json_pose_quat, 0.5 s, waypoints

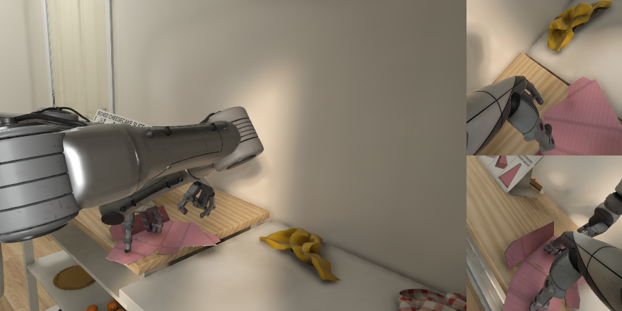R 573 83 16, 2 0 -100, 99 16 2, 104, tips 9 -10 133, 25 112 135, 7 113 135, -11 113 131. L 749 23 37, -30 16 -94, -83 45 34, 29, tips 15 -19 122, 17 -82 124, 7 -47 80, -11 -43 72. Base. Camera -103 -596 527, 84 48 -27, 51 -86 6
{"right": {"position": [0.573, 0.083, 0.016], "rotation": [0.006, 0.647, 0.762, 0.005], "gripper": 0.104, "thumb": [0.009, -0.010, 0.133], "index": [0.025, 0.112, 0.135], "middle": [0.007, 0.113, 0.135], "ring": [-0.011, 0.113, 0.131]}, "left": {"position": [0.749, 0.023, 0.037], "rotation": [0.089, 0.505, -0.845, -0.149], "gripper": 0.029, "thumb": [0.015, -0.019, 0.122], "index": [0.017, -0.082, 0.124], "middle": [0.007, -0.047, 0.080], "ring": [-0.011, -0.043, 0.072]}, "base": [0.000, 0.000, 0.000]}

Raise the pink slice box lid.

{"right": {"position": [0.573, 0.082, 0.008], "rotation": [-0.008, 0.645, 0.765, -0.008], "thumb": [0.008, -0.010, 0.133], "middle": [0.008, 0.117, 0.136]}, "left": {"position": [0.745, 0.027, 0.013], "rotation": [0.089, 0.499, -0.849, -0.150]}}
